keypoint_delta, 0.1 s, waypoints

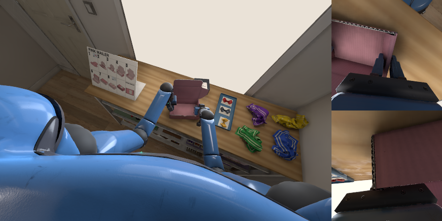R 245 797 448, 3 74 67, -100 1 4, 13. L 40 781 438, 15 99 -1, -99 15 5, 22. Camera 824, 0 88 47, 100 0 0

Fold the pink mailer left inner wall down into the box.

R502511497488495506507495505 L502501502495500499509497498
